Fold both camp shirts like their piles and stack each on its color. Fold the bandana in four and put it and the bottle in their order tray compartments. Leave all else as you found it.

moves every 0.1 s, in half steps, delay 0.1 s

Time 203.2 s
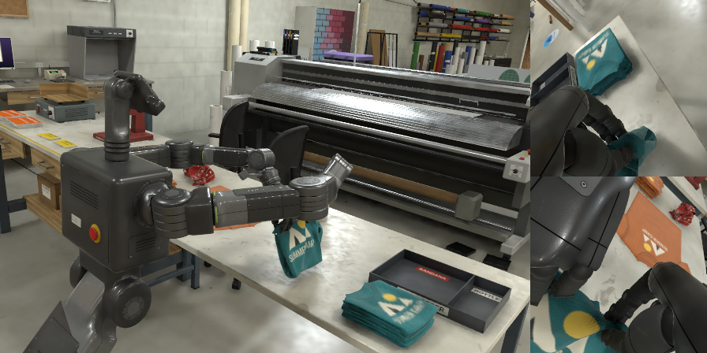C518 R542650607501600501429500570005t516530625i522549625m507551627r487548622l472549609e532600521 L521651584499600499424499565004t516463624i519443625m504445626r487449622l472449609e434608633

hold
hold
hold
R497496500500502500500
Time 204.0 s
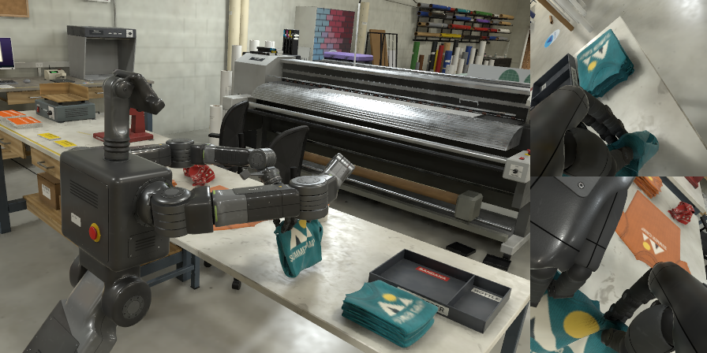C518 R542649607501600500430500571005t516530625i522549625m507551627r487548622l472549609e532600521 L521651584499600499424500564004t516463624i519443625m504445626r487449622l472449609e434609634

R497498500
hold
hold
hold
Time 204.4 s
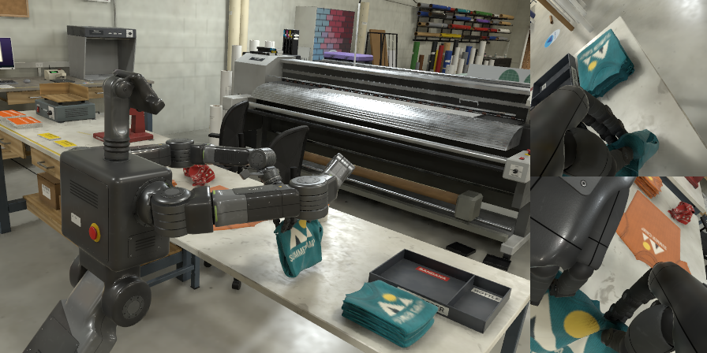C518 R542649607501600500430500571005t516530625i522549625m507551627r487548622l472549609e532600521 L521650584499600499424500564004t516463624i519443625m503445626r487449622l472449609e434609634

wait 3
R497498500 L497500500
R499506501 L497508500
R499518501 L497518500
R497532503 L496532504
R494542506 L494542506501500499500
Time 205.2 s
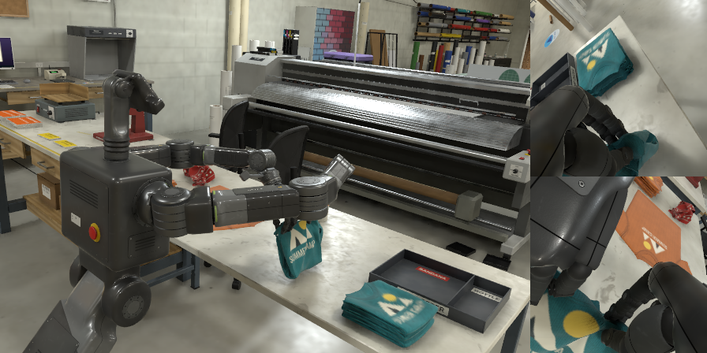C518 R542652608501600500430500571005t516530625i522549625m507551627r487548622l472549609e532602522 L521653584499600499424500564004t516463624i519443625m504445626r487449622l472449609e434611634

R490544510 L488548511
R484542512499498499500 L481546515
R475538521e497512520 L471540525
R464534529e497510523 L464536532e471518530
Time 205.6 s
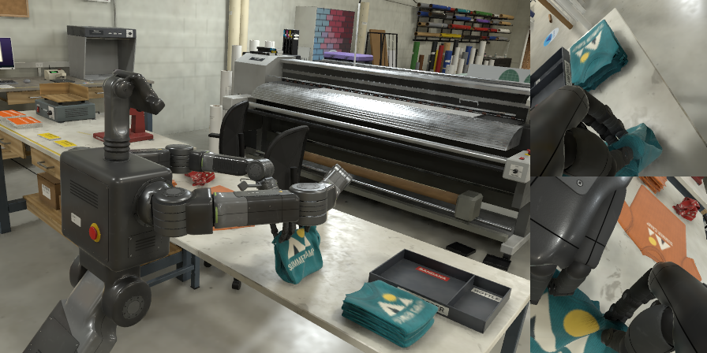C518 R541660609501600500429501571005t516530625i522549625m507551627r487548622l472549609e532606524 L519662586499600500424500565004t516463624i519443625m503445626r487449622l472449609e431616637

R458530534501500499500e495510524 L459530536e467512534
R457526536e494512525 L458524537
R460522533e492512527 L460520533
R464516532e492510527 L464516532
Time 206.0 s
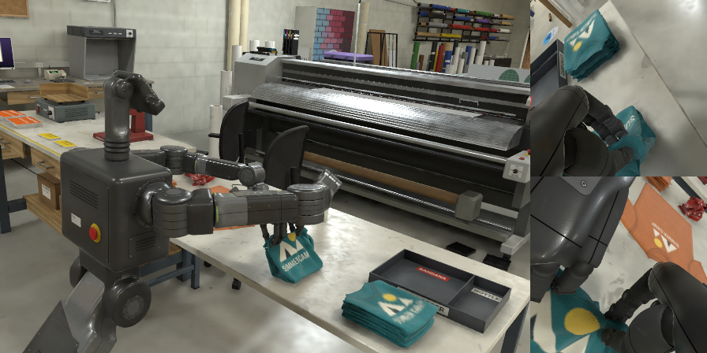C518 R533667616501600500429501570005t516530625i522549625m507551627r487548622l472549609e530608529 L512668593500600500424500564004t516463624i519443625m504445626r487449622l472449609e424618644

R470510526e494506522 L470510526
R475508518 L475508518
R486500511 L486502508
L493498501501502501500
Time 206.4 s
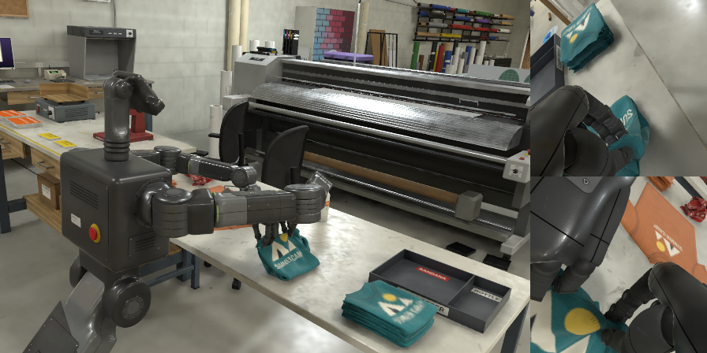C518 R528669621501600500429501570005t516530625i522549625m507551627r487548622l472549609e530609532 L507671597500600500424500565004t516463624i519443625m504445626r487449622l472449609e419620647

hold
hold
hold
hold
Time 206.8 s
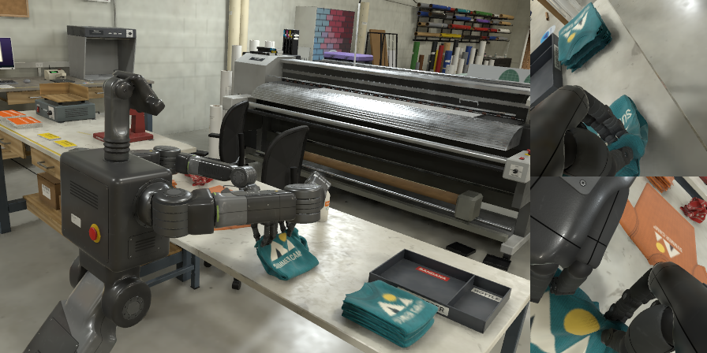C518 R528669621501600500429501570005t516530625i522549625m507551627r487548622l472549609e530609532 L507671598499600500424499565004t516463624i519443625m504445626r487449622l472449609e420619647

hold
R496496498 L497498500
hold
R496496501
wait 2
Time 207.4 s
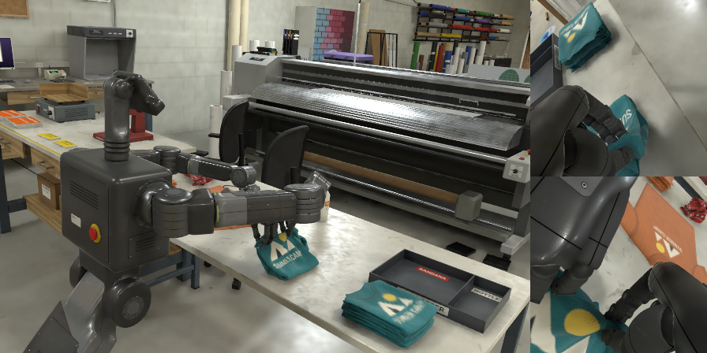C518 R528669621501600500429501570005t516530625i522549625m507551627r487548622l472549609e530609532 L507671598499600500424499565004t516463624i519443625m504445626r487449622l472449609e420619647

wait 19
Rt502532487l500501500
Rt501524492i498492496m497494495r500504500l499504500
Rt500511498i499504500m497503498r500506499l499510501
Rt499504500i499511501m498510499r500511500l500511500
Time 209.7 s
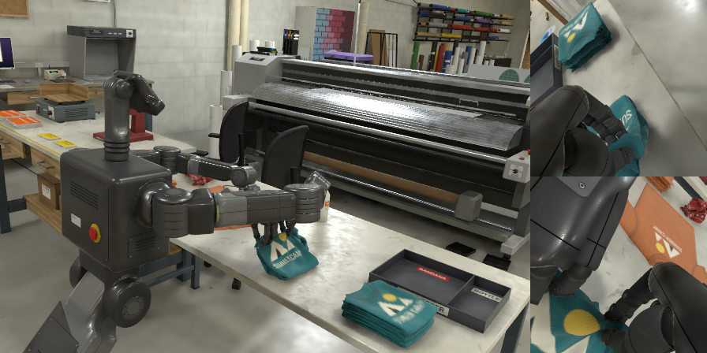C518 R528669621501600500429501570006t516531625i522551626m505552627r487550622l472551609e530609532 L507671598499600500424499565004t516463624i519443625m504445626r487449622l472449609e420619647

Ri499510500m499507498r500510500l502507500
Ri499506498m499505498l501505500
Rt500502499i499502498
Rl500502500
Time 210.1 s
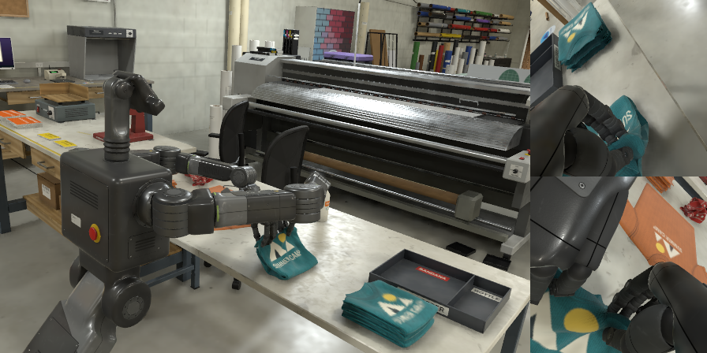C518 R528669621501600500429501570014t515533625i521562625m503562625r487560622l472561610e530609532 L507671598499600500424499565004t516463624i519443625m504445626r487449622l472449609e420619647

Rm500499499
Rt500505499i500501500m501500500r500498500l500498500
Rt501512496i500497499m501498499
Rt502520493i500492498m501496499
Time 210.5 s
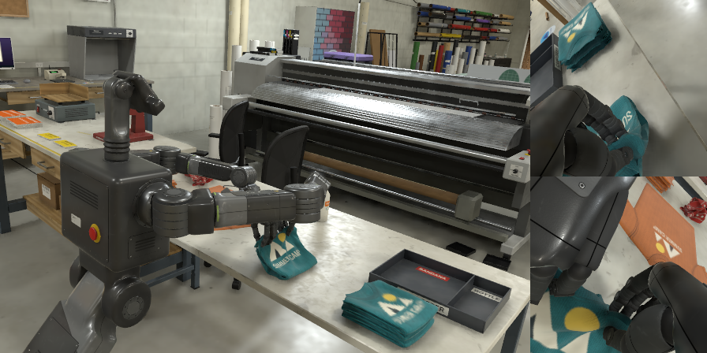C518 R528669621501600500429501570011t515537624i521563625m504563625r487560622l472561610e530609532 L507671598499600500424499565004t516463624i519443625m504445626r487449622l472449609e420619647

Rt502524490i500488497m500494498
Rt502521491m500494498
Rt502518492i499490497
Rt501515494i499492497r500499500
Rt501511496i500493498m500495499
Rt501509497i500495498m500496499
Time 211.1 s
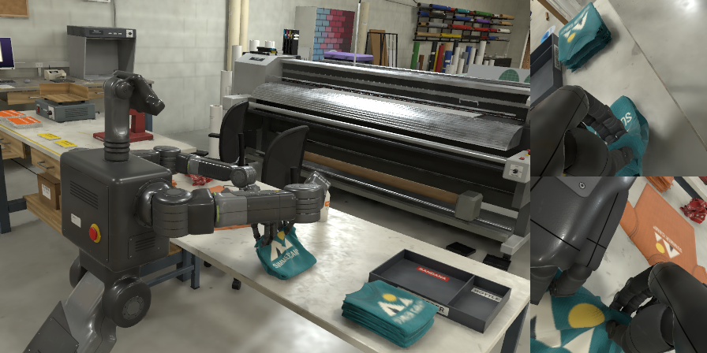C518 R528669621501600500429501570007t516540624i521562625m504562625r487558622l472560610e530609532 L507671598499600500424499565004t516463624i519443625m504445626r487449622l472449609e420619647

Rt500507498i500496499m500497499
Rt500507498r500499500l500499500
Rt500505498i500497499
Rt500503499i500498500
Rt500502500m500498500
Rt500502500i500499500
Rt500502500r500499499
Rr500498499l500499500
Rt500502499
Rr500499500
Rt500505498i500497499m500497499
Rt501515495i499492498m501495498
Rt502524490i499487496m501493497
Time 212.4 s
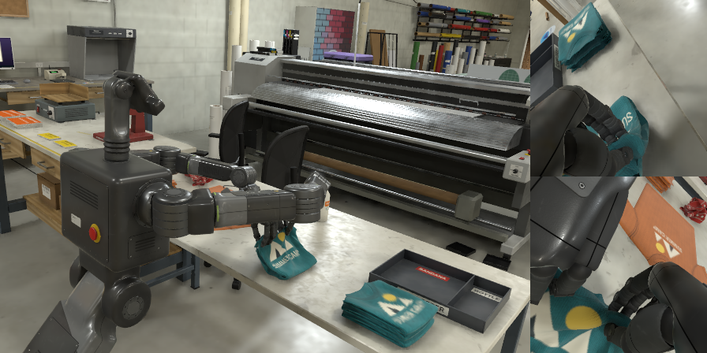C518 R528669621501600500429501570007t516539624i521562625m504561626r487556621l472558610e530609532 L507671598499600500424499565004t516463624i519443625m504445626r487449622l472449609e420619647

Rt503527488i499486495m501492496
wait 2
Rl500499500
R500496497m500491497r500499500 L499496499
R504488493 L502488493
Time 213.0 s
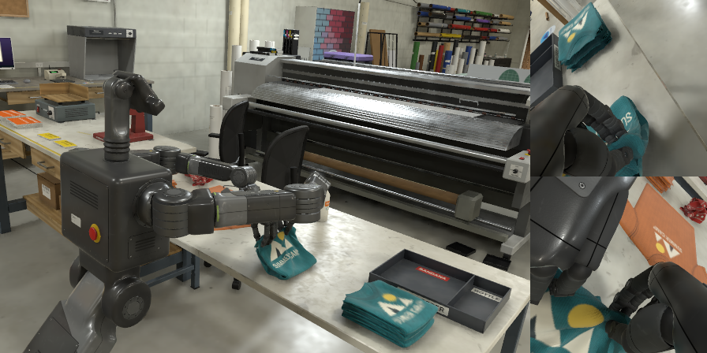C518 R528669621501600500429501570005t516541624i521561625m504561625r487556622l472558610e530609532 L507671598499600500424499565004t516463624i519443625m504445626r487449622l472449609e420619647

R510478488 L509478486
R519466479i500486495 L518468478499498499500
R528460471499500501500 L525460471
R535456464 L532456467
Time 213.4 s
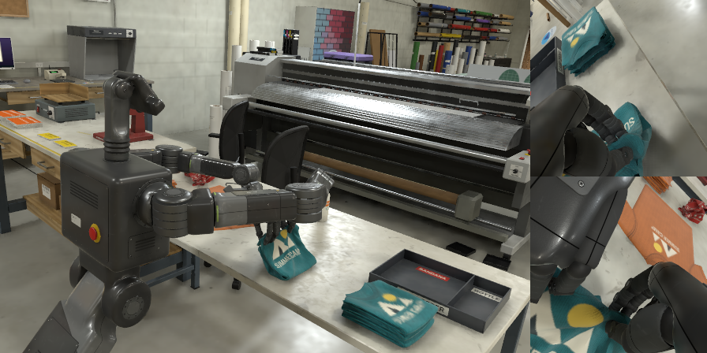C518 R532664617501600500429501570005t516541624i522561625m504561626r487556622l472557610e531607529 L510666594499600500424500564004t516463624i519443625m504445626r487449622l472449609e423617644

R536458463 L535458464
R538462461500502500500e506482478 L536462463
R538466461e505482476 L538464461
R539468460 L538466459
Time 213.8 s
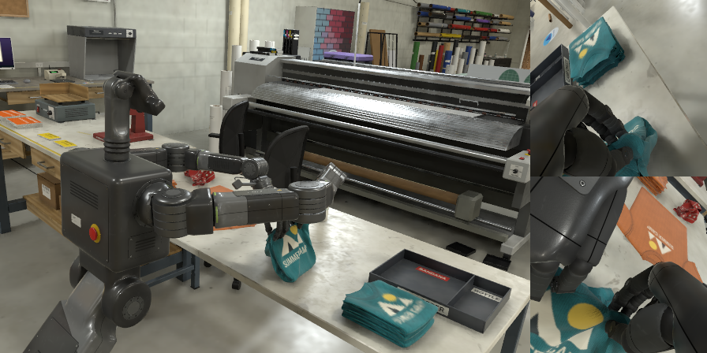C518 R539657610500600500430500571005t516541624i522561625m504561626r487556622l472557610e532603523 L518659587499600500424499565004t516463624i519443625m504445626r487449622l472449609e431613637

R541468459 L541468459
R544470459 L542470457e541480445
R545474457 L545472457e543480440
R542478460 L544474456499500499500e540480437
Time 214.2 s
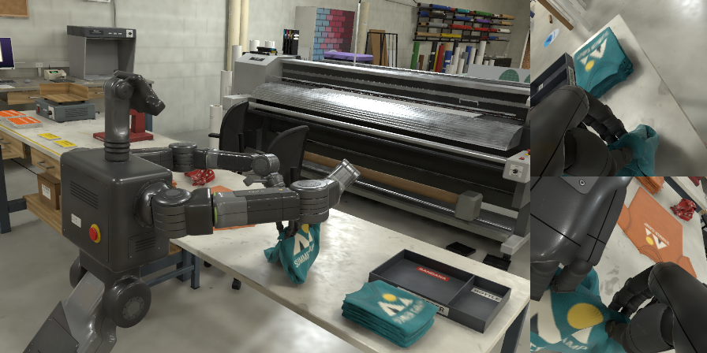C518 R548652602500600500430500571005t516541624i522561625m504561626r487556622l472557610e532602519 L527653579499600500424499565004t516463624i519443625m504445626r487449622l472449609e439610627

R536482463 L538480461e536482442
R529482472 L529482470e527478450
R517490481 L519490479e519484462
R507494490
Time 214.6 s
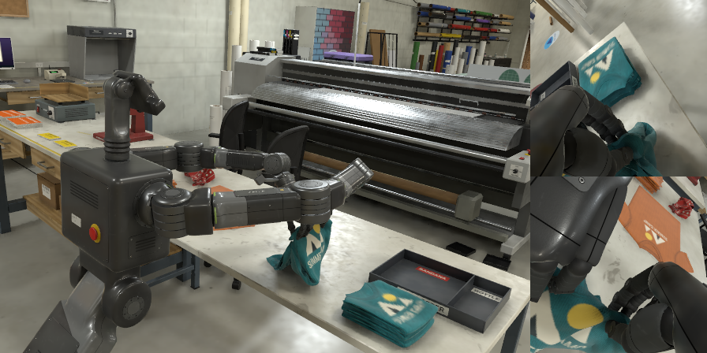C518 R555649596500600500430500571005t516541624i522561625m504561626r487556622l472557610e533601517 L534650573499600499424500565004t516463624i519443625m504445626r487449622l472449609e444606618

hold
hold
hold
hold
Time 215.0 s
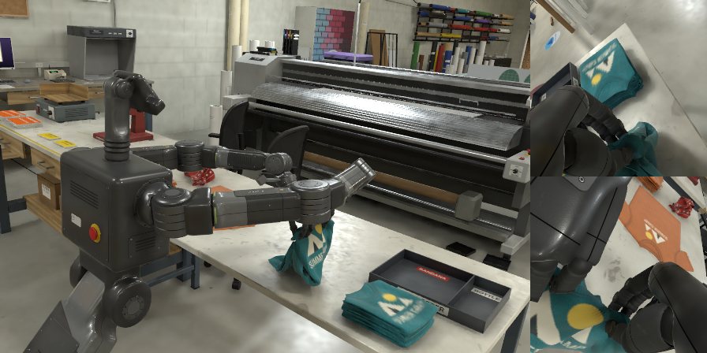C518 R555649596500600500430500571005t516541624i522561625m504561626r487556622l472557610e533601517 L534650572499600499424500565004t516463624i519443625m504445626r487449622l472449609e444606618

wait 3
Lt502477491i501514495m501507497r500500499l500498500
Lt501489497i501506498m501501498r500495500l500495500
Lt499501500i501498499m500496499r500492500l500491500
Lt499504500i500497499m500496499r500491500
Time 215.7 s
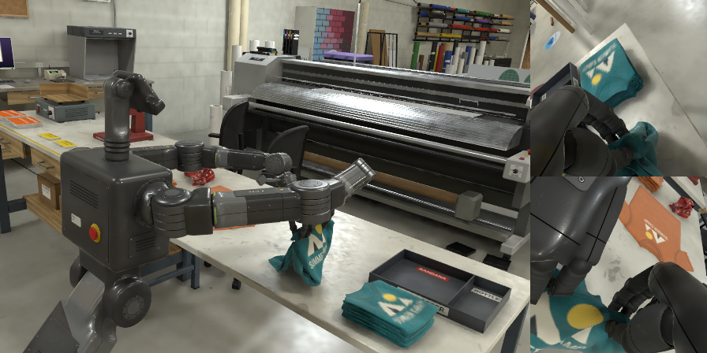C518 R555649596500600500430500571005t516541624i522561625m504561626r487556622l472557610e533601517 L534650572499600499424500565007t516463624i521442626m504442625r487445622l472444609e444606618

Lt499504500i500497500m500497500l500494500
Lt499503500m500498500l500496500
Lm500499500
Lt500499500i500501500m500501500
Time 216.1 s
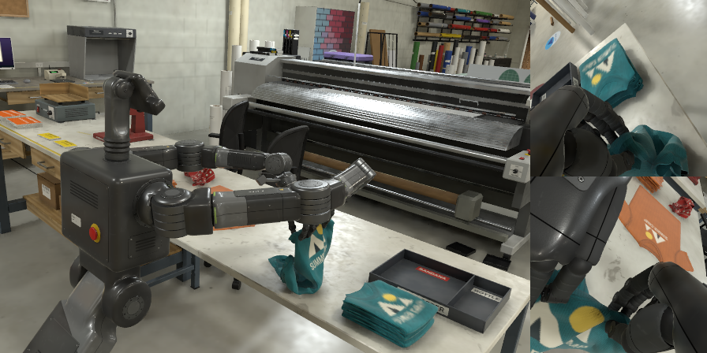C518 R555649596500600500430500571005t516541624i522561625m504561626r487556622l472557610e533601517 L534650572499600499424500564015t515468624i521439626m504439625r487439622l472437609e444606618

Lt500499500m500501500
hold
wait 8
Lt500497500i500504500m500503500r500504500l500504500
Lt500495500i500505500m500505500r500505500l500506500
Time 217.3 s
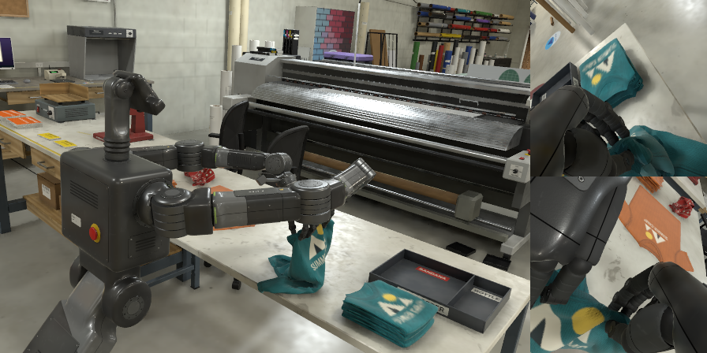C518 R555649596500600500430500571005t516541624i522561625m504561626r487556622l472557610e533601517 L534650572499600499424500564013t515467624i521440626m504440625r487439622l472437609e444606618

Li500506500m500505500r500506500l500506500
Lt500495500i500506500m500505500r500506500l500506500
Lt500495500i500507500m500505500r500506500l500506500
Lt500494500i500508499m500506500r500506500l501506500
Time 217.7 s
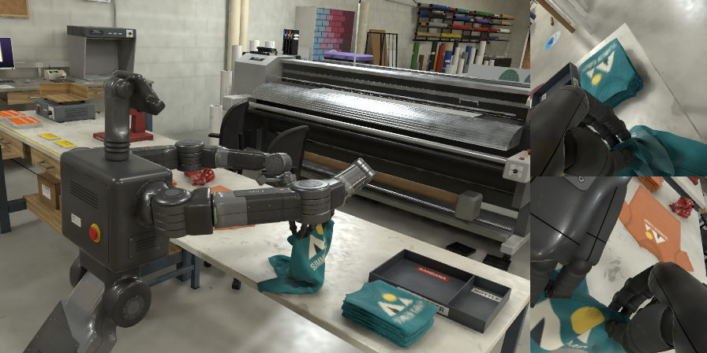C518 R555649596500600500430500571005t516541624i522561625m504561626r487556622l472557610e533601517 L534650572499600499424500564004t515464625i521445626m504445626r487446622l472445610e444606618

Lt500492500i499508498m500506500r501506500l501505500
Lt501493498i499505498m500502499
Lt502480493i499510496m501505497
Lt504470487i498516493m501508495
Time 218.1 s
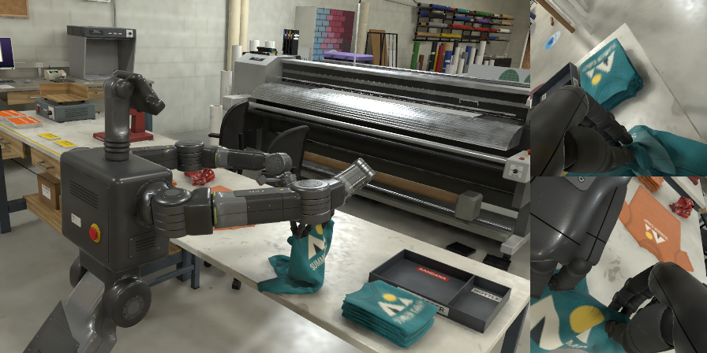C518 R555649596500600500430500571005t516541624i522561625m504561626r487556622l472557610e533601517 L534650572499600499424500564000t514464626i521449626m504449626r488453622l473451610e444606618

Lt505464484i498518492m501510495
Lt505464484
hold
hold
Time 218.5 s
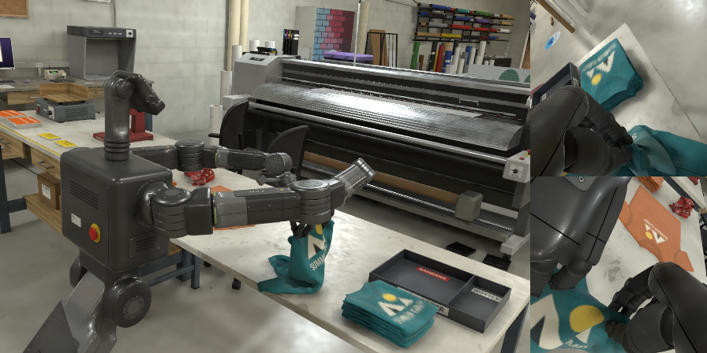C518 R555649596500600500430500571005t516541624i522561625m504561626r487556622l472557610e533601517 L534650572499600499424500564000t512462625i520449626m504449626r488453622l473451610e444606618

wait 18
R494484500 L496486501
R493472501 L494472503
R490452504 L489454505
R487442507 L486442508
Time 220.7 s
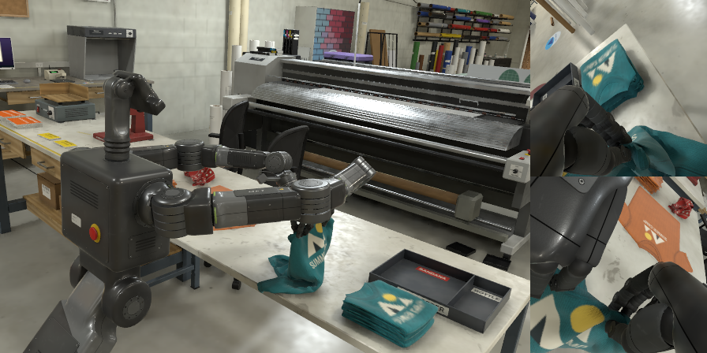C518 R555646596500600500430500571005t516541624i522561625m504561626r487556622l472557610e532600517 L534647573499600499424500565000t512462625i520449626m504449626r488453622l473451610e444604618

R483430511 L483432511e496458504
R481428515 L483426514e493444504
R480428516500498500500e491466520 L480428514e491446505
R480434516 L478432518501500501500
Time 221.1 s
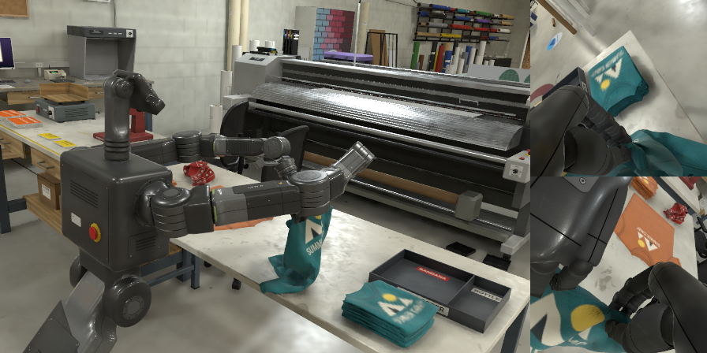C518 R552634598501600500430500571005t516541624i522561625m504561626r487556622l472557610e531595519 L531635575500600499424500564000t512462625i520449626m504449626r488453622l473451610e441595620

R477428519 L478428521e487458504
R473438520 L475436523e484456507
R473438520 L475438523e483456508
R472434523 L474438522e480462511
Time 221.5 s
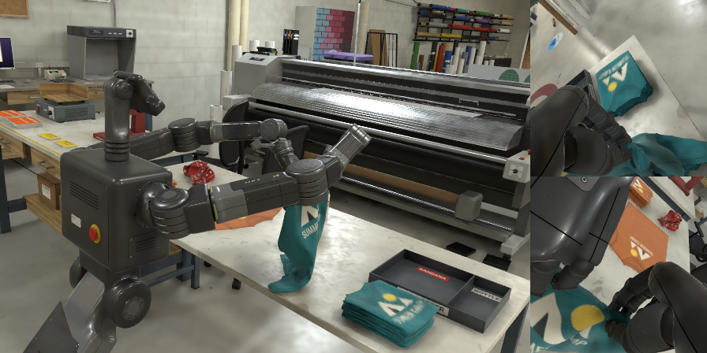C518 R548622602500600500429500570005t516541624i522561625m504561626r487556622l472557610e529588523 L527623579499600500424499565000t512462625i520449626m504449626r488453622l473451610e438586622

R470442523 L470446523e481472515
R467442526 L467446526e478476518
R464442529 L465446530e474470519
R461444531 L462448533e470464518
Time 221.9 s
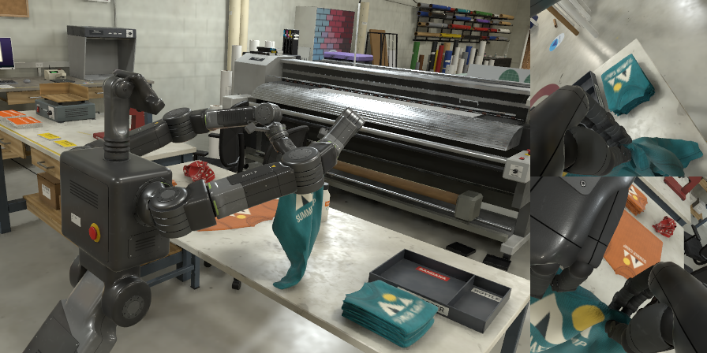C518 R543611607500600500429500570005t516541624i522561625m504561626r487556622l472557610e526583528 L522612583499600500424499564000t512462625i520449626m504449626r488453622l473451610e433580626

R460444533 L458446534e465462522
R458446534 L455448534e464470523
R458448534 L454450536e467478523
R457454536 L455454537e468484522
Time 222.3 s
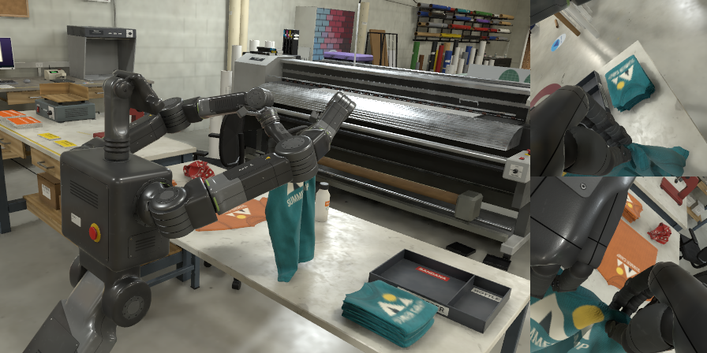C518 R536600613500600500429500570005t516541624i522561625m504561626r487556622l472557610e521578535 L515602590499600500424499564000t512462625i520449626m504449626r488453622l473451610e426574631

R454454538 L455454540e467484523
R449454542 L454456541500502500500e464484526
R449460542 L452460543
R454464541 L454464541
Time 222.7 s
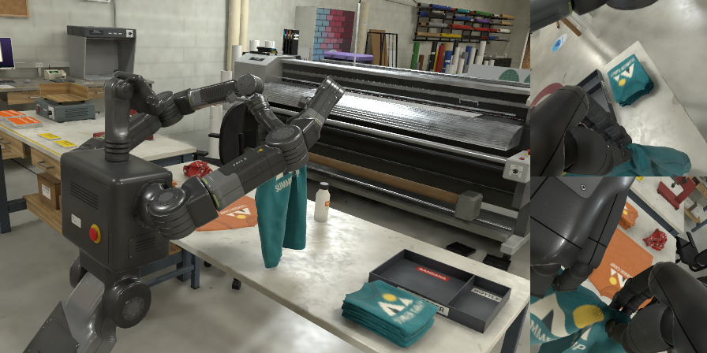C518 R527592621500600500429500570005t516541624i522561625m504561626r487556622l472557610e515573544 L507594598499600500424500565000t512462625i520449626m504449626r488453622l473451610e419571636

R462474533 L461472534
R471480522 L472480523
R483488511 L486488511
hold
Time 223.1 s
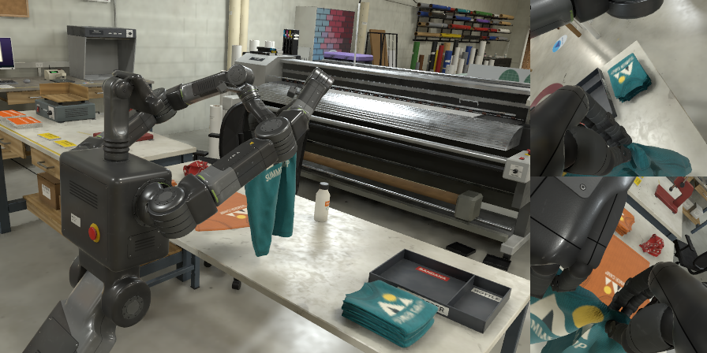C518 R521588627500600500429500570005t516541624i522561625m504561626r487556622l472557610e510571550 L500590604499600500424500565000t512462625i520449626m504449626r488453622l473451610e415570639

hold
hold
hold
hold
